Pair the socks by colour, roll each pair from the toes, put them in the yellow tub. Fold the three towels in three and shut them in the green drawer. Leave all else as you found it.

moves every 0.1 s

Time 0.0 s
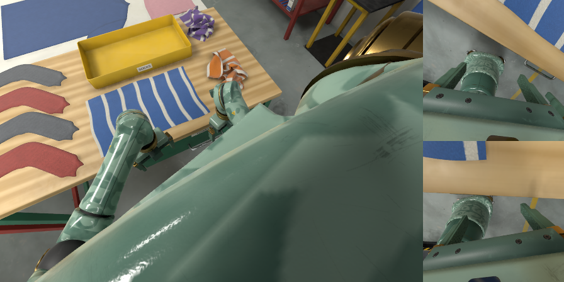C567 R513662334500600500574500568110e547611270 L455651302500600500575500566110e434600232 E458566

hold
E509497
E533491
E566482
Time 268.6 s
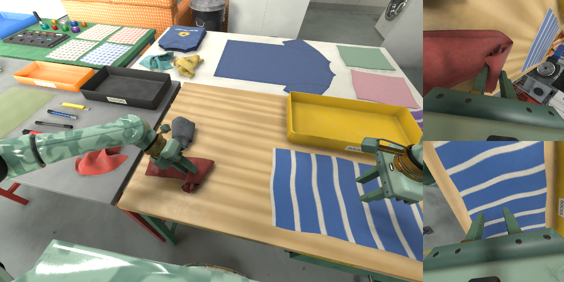C552 R597611297494600506529496596040e637546232 L486631321568570479567429479026e391572293 E510552

L493497502
L486494504
L484492504
L485490504
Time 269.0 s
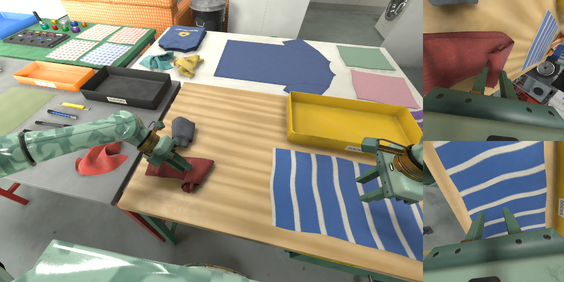C552 R597611297494600506529496596040e637546232 L481628323568570479567429479026e389570291 E510552

L490488503500500501500
L495487501501500503500
L499485500502500508500
L501483499503500513500
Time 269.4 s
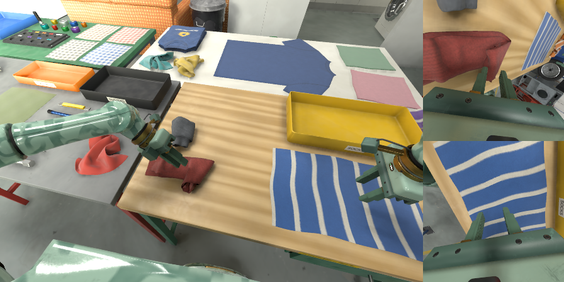C552 R597611297494600506529496596040e637546232 L479622323562577481573436478026e387566292 E510552

L502485499504501516500
L503489499505501517500
L504494499505500516500
L505498498504500515500
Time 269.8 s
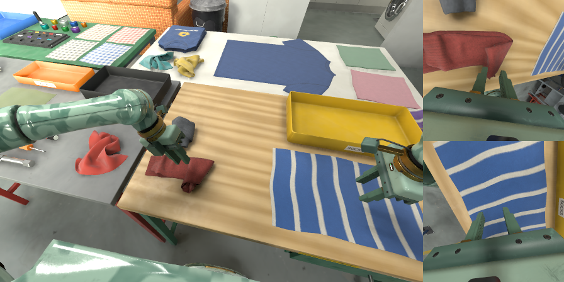C552 R597611297494600506529496596040e637546232 L480618323541590487586457474026e391561299 E510552

L506499498504500515500
L508499497505500515500
L509499497505500515500
L510499497504500515500
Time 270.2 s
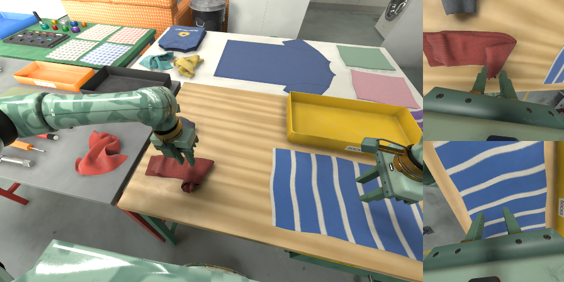C552 R597611297494600506529496596040e637546232 L484618322519598494594480471026e401558307 E510552

L510499497504500515500
L510499496504500514500
L509498497504500513500
L508498497504500513500
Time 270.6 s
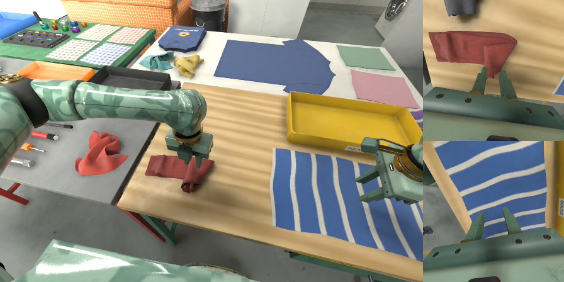C552 R597611297494600506529496596040e637546232 L487618321500600500596500471026e415553315 E510552

L508499497503500511500
L508499497503500509500
L506499497502500507500
L505499498501500505500
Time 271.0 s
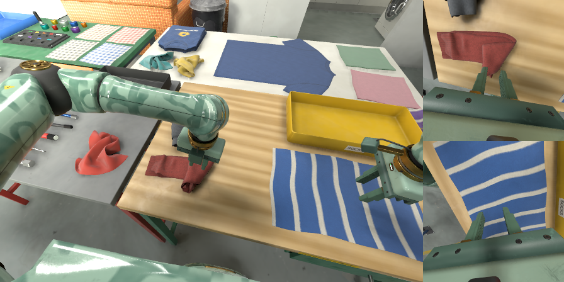C552 R596611297494600506529496596040e637546232 L491617320486599505595515471026e427549319 E510552

hold
hold
hold
L500503499502502504530
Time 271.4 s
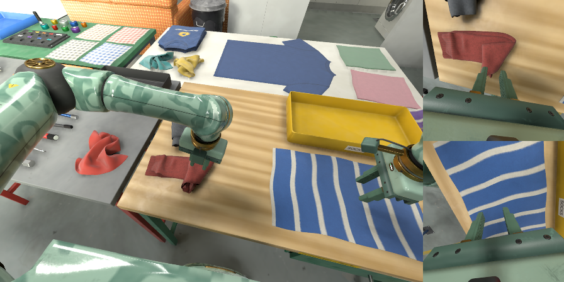C552 R597611297494600506529496596040e637546232 L491618320483598505594518471026e429549320 E510552

L501506499503504509500
L502508499504504512500
L502509498505505513500
L502510498505505513500
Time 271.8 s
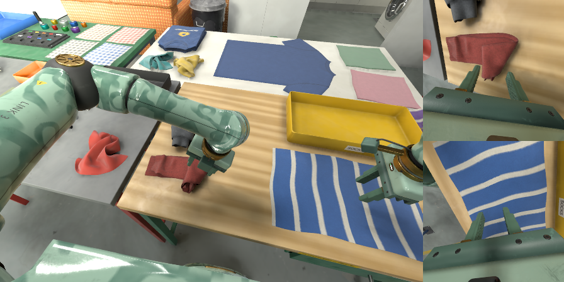C552 R597611297494600506529496596040e637546232 L492622319466593514587537466056e440547321 E510552

L502511498504504512500
L501510499503504508500
L500509499502503505500
L500509499501501503500
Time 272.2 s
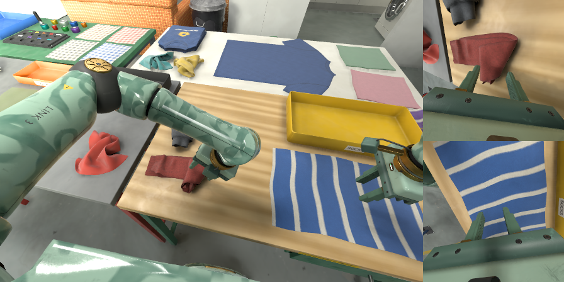C552 R597611297494600506529496596040e637546232 L492626319456588519580548464056e450549320 E510552

L499510500
L499509500
L498509501e497511498
L498509500
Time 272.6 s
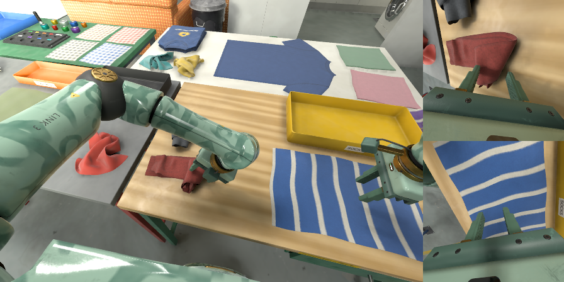C552 R597611297494600506529496596040e637546232 L492631319455587519580548464056e451553319 E510552

L497508500
L497507500
L498506501
L498504501
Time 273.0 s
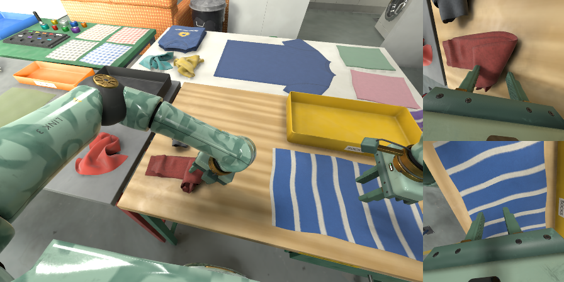C552 R597611297494600506529496596040e637546232 L491634319456588519580548464056e450555319 E510552

L498503500
L499502500
hold
hold
L497504501500500500484
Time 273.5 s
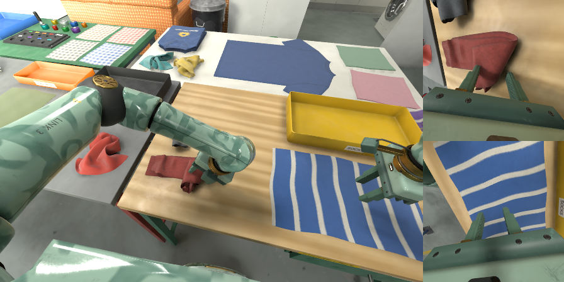C552 R597611297494600506529496596040e637546232 L491634320456588519580548464056e450556319 E510552

L496505501
L497504501
hold
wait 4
L497502501501500501490
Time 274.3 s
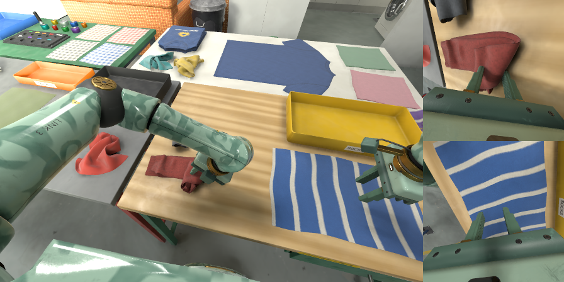C552 R597611297494600506529496596040e637546232 L490635320456588519580548464040e449557319 E510552

L495502502501500501490
L495503502500500501490
hold
L496502501501500501500
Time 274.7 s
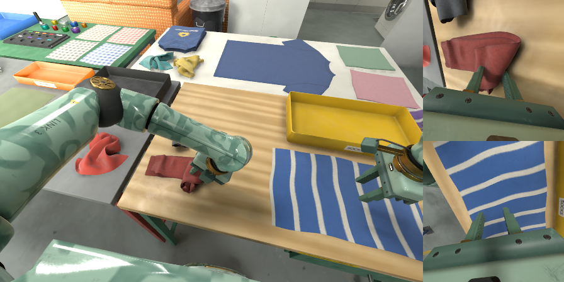C552 R596611297494600506529496596040e636546232 L489635320456588519580548464030e448557319 E510552

L498502501501500501491
L499500500
L499500500500500500500
hold
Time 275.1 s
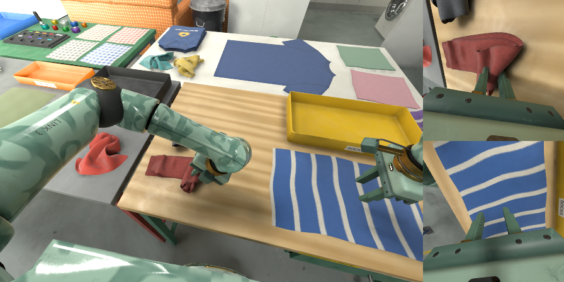C552 R597611297494600506529496596040e637546232 L489636320456587520580549464021e448557319 E510552

L500500499
hold
hold
L500500500500500500504
L500500500500500500490
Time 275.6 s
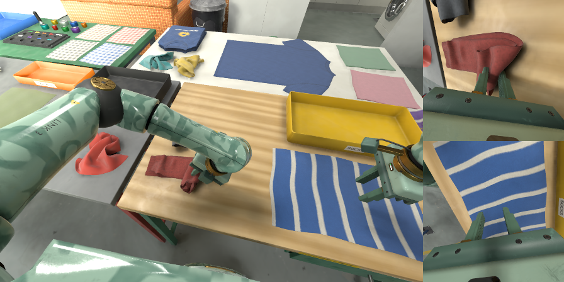C552 R597611297494600506529496596040e637546232 L489636320456587520580548464021e448557319 E510552

L499500500500500500490
L498500500500500500490
L498501500500500500493
L498501500500500500493
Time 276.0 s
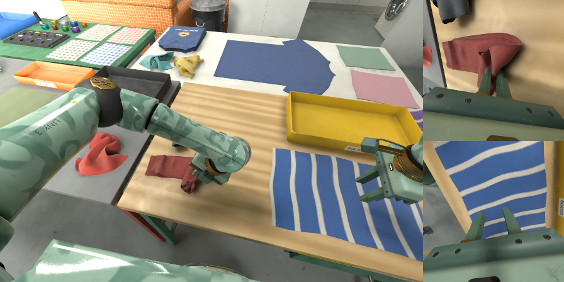C552 R597611297494600506529496596040e637546232 L489636321456587520580549464012e448557319 E510552

L499501500500500500494
L499500500500500500494
L499500500500500500494
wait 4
L499499500499499497500
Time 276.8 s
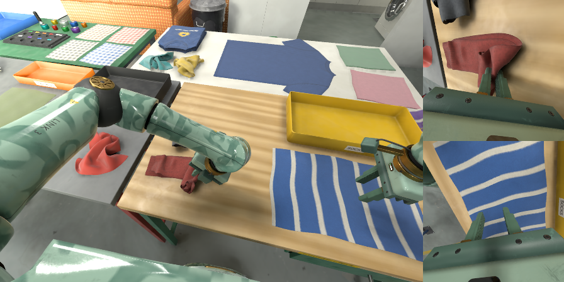C552 R597611297494600506529496596040e637546232 L488636321456587520580549464011e448556319 E510552

L499497500497499494500
L498494500496499491500
L497493500496499489500
L497493500496499489500
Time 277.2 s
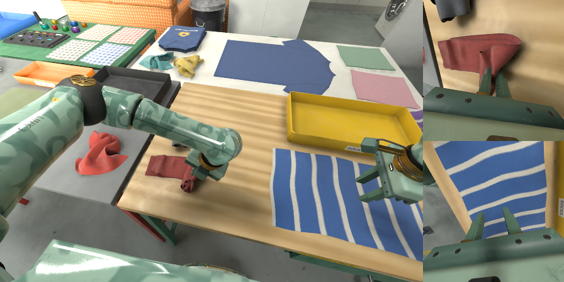C552 R597611297494600506529496596040e637546232 L488633321467593515586536463011e438556319 E510552

L497493500495499489500
L497493501495498488500
L496494501496497488500
L495493500496497487500
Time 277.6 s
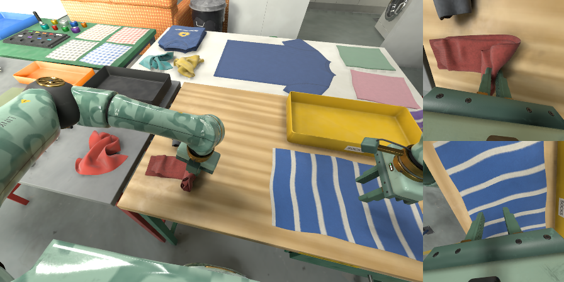C552 R597611297494600506529496596040e637546232 L486630321483598507592518464011e426556317 E510552

L494493500495497487500
L493494501495497487500e466508487
L494495501495497486500e466509485
L493496501495496486500
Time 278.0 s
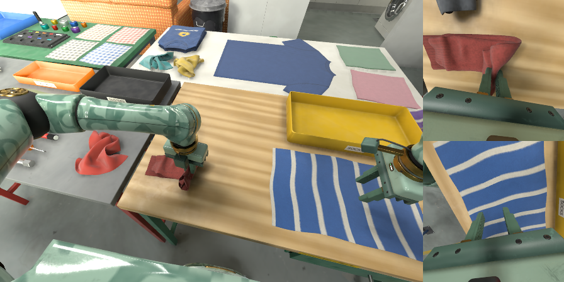C552 R597611297494600506529496596040e637546232 L484628321503600499595497468011e411559312 E510552

L493496500495496486500
L493498500496496486500
L493499501497496486500
L492499501497496486500
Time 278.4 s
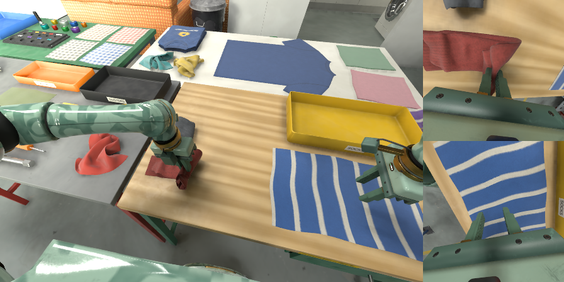C552 R597611297494600506529496596040e637546232 L481627322524597494593475475010e399561305 E510552

L492499501497496486500
L492499501497495486500
L492500501497495487500
L492501501497496487500
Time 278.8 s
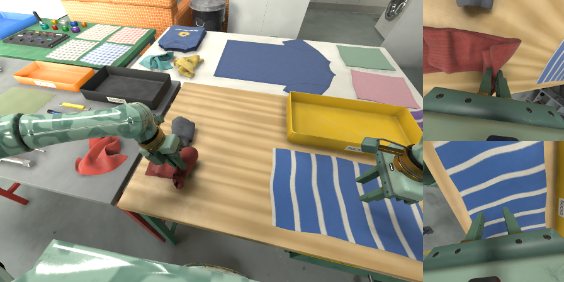C552 R597611297494600506529496596040e637546232 L477626322544589492588455482010e389562296 E510552

L493501501498496488500
L492503501498496488500
L492506501498496488500
L493508501499496488500
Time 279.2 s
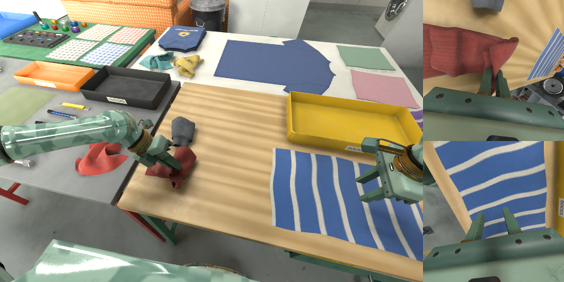C552 R597611297494600506529496596040e637546232 L474628323560580491579440489010e383563289 E510552

L494509501499496489500
L495508500499497492500
L496505500500498495500
L498503500500499497500
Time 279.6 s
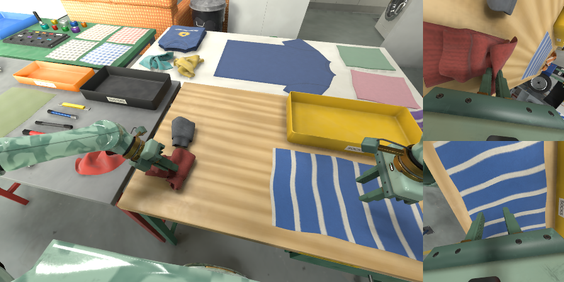C552 R597611297494600506529496596040e637546232 L472631323570572494571430493010e381565285 E510552

hold
hold
hold
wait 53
L499500499
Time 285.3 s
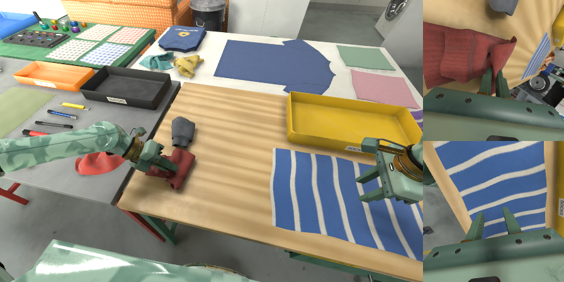C552 R597611297494600506529496596040e637546232 L472632324570571494571429493010e381566284 E510552

L498501500
L497501500
L496501500
L496501500
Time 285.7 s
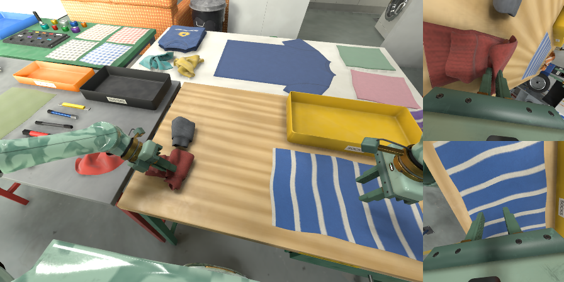C552 R597611297494600506529496596040e637546232 L470632324570571494571429493010e380566284 E510552

L497501500
hold
hold
hold
L503497499500499500518
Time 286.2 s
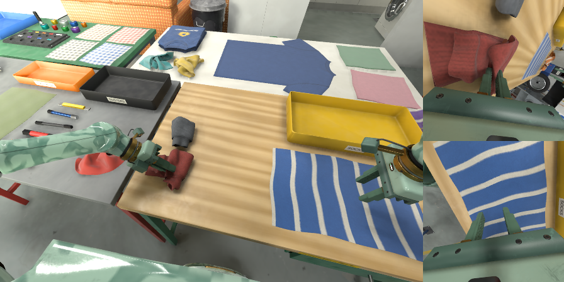C552 R597611297494600506529496596040e637546232 L470633324570571494571429493010e380566284 E510552

L506494499
hold
L501498500
hold
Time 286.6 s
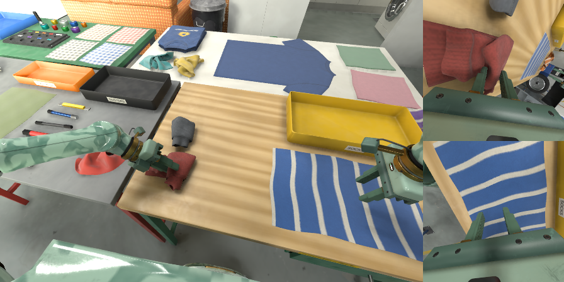C552 R597611297494600506529496596040e637546232 L471631324570571494571429494028e380565284 E510552

hold
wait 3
L493498500
L487495501
L484492501
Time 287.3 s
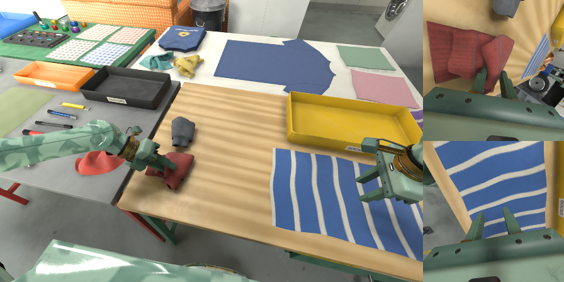C552 R597611297494600506529496596040e637546232 L468630324570571494571429494028e379564283 E510552

L485490500
L490489500
L495488500500501502500
L499485500500501507500
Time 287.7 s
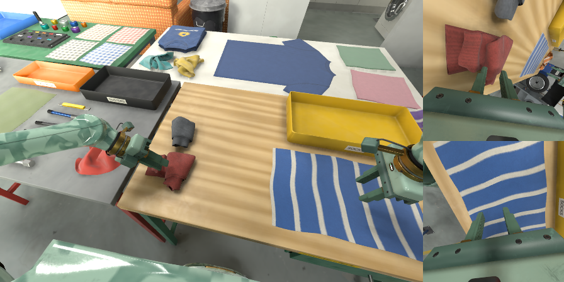C552 R597611297494600506529496596040e637546232 L464625324570572494571430494028e376560281 E510552

L501484500501500512500
L502486499501500516500
L503488499501500517500
L504492500501500516500
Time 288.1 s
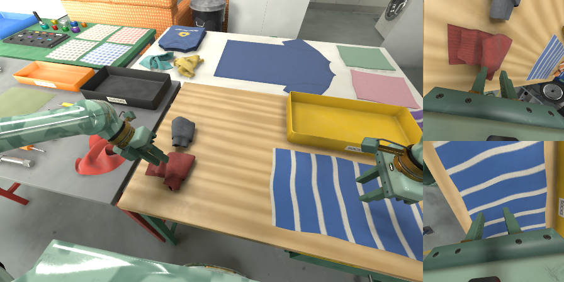C552 R597611297494600506529496596040e637546232 L464619324552585495585448492028e378556285 E510552

L504496500501501515500
L506497499502502515500
L508497498502502516500
L510497499501501516500
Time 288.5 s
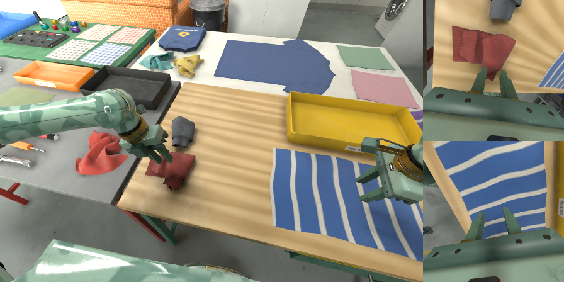C552 R597611297494600506529496596040e637546232 L467618324531595497595469489028e385556294 E510552

L510498499501501515500
L510498498502502515500
L510498498502502514500
L510498499502501513500
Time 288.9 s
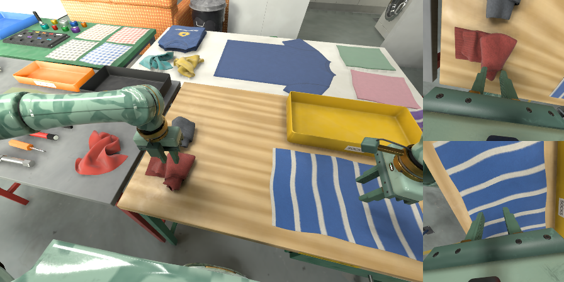C552 R597611297494600506529496596040e637546232 L471617323508600500599492487028e396555305 E510552

L510498499501501513500
L509498498501501511500
L508498498501501509500
L507499499501501507500
